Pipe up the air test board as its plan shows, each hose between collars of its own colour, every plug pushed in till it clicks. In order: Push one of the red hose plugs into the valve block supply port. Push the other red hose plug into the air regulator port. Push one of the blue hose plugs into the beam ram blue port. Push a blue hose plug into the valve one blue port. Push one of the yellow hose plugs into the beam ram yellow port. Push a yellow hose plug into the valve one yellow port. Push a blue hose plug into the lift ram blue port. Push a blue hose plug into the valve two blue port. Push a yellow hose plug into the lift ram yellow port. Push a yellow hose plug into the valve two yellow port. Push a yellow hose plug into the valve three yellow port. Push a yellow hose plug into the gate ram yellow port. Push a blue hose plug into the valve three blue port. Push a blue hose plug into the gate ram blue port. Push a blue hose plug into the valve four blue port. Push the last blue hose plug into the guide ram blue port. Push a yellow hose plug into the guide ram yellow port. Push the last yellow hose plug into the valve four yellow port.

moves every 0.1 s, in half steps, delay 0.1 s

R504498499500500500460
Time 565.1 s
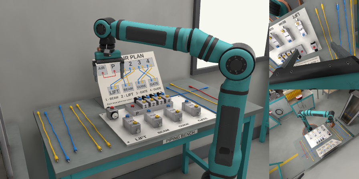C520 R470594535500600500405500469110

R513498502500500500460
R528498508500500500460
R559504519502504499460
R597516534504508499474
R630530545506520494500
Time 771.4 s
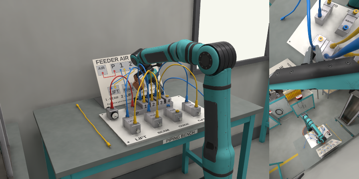C520 R537635600555582483472499404011

hold
hold
hold
hold
hold
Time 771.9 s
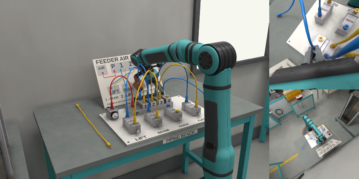C520 R537635600555582483472500404011

R504508499501500502500
R501502497500500500515
R501500497
hold
hold
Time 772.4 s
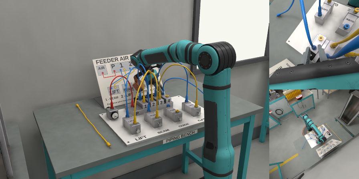C520 R537636600555582483471499404026

R501492497
R494482502
R485462505
R477424505
R473384507
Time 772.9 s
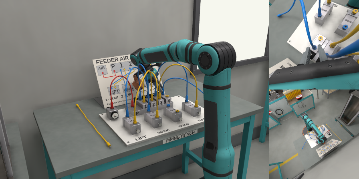C520 R535631601555582483472499404026

R479352507
R490332507503500501500
R510328512511502503500
R531336519523506507500
R555370529540516513500
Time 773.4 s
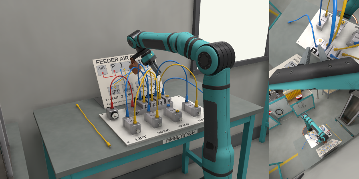C520 R534603603553583486471503404026

R573410540554526517500
R583450543565538521500
R583478543571544526500
R582498539570552530500
R583510537567556531500
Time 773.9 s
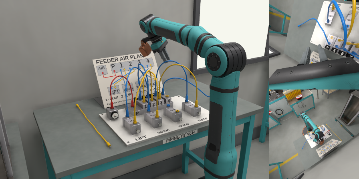C520 R547592610541591509448532420026

R587520537562562531500
R596528539558568530503
R606540537553572529500
R617550536550576526500
R622560535548578525500
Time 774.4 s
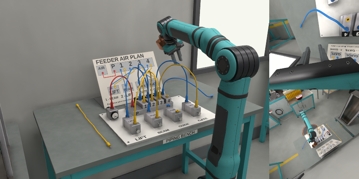C520 R565598618532591527416540464029

R624568532546578525500
R625576530546578525500
R624580528544580526500
R621582524540582525500
R619584523533584523500
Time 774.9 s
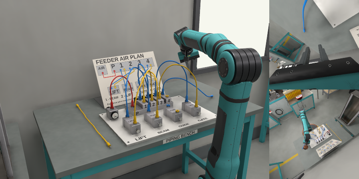C520 R587611624533587535406527521029

R618588521531586524500
R620594521531582524500
R622602520530570522500
R617608517527552519500
R592596513521532512500
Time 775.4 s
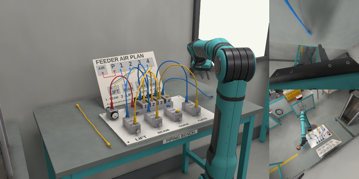C520 R607627628537586534424507564029

R561576508
R532546502
R515524500
hold
hold
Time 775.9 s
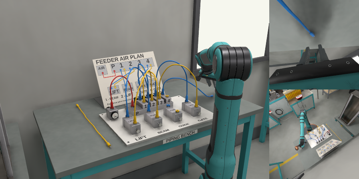C520 R617639629537585537430500572029

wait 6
R497496499
hold
hold
R499510498
R499524498
R499550496
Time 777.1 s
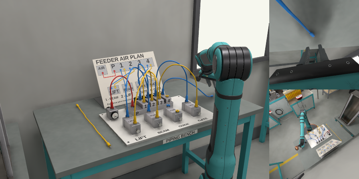C520 R617640629537585537430500572029

R499568496500498500500
R499572498
R499564498
R499546498
R499530498
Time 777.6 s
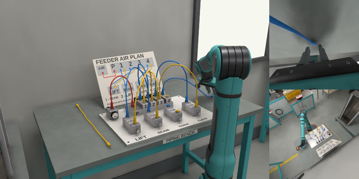C520 R617651629537585537430500571029

R501516497
hold
hold
hold
hold
R499498498500500500471
